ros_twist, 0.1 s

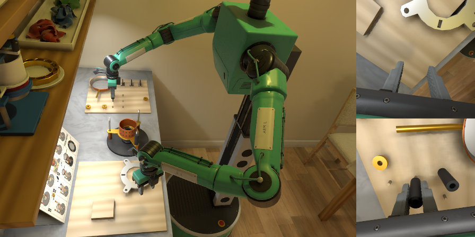R 622 -323 67, 0 0 -100, 0 -100 0, 19. L 469 383 131, 0 0 -100, -87 -50 0, 42. Base. Camera 562 965 1015, -21 -73 -65, -98 15 14

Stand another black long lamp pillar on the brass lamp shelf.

right_twist: {linear: {x: 0.002, y: -0.002, z: 0.016}, angular: {x: 0.00, y: 0.00, z: 0.00}}
right_gripper: {position: 0.000}
left_twist: {linear: {x: 0.000, y: 0.000, z: 0.000}, angular: {x: 0.00, y: 0.00, z: 0.00}}
left_gripper: {position: 0.042}
cmd_vel: {linear: {x: 0.000, y: 0.000}, angular: {z: 0.00}}
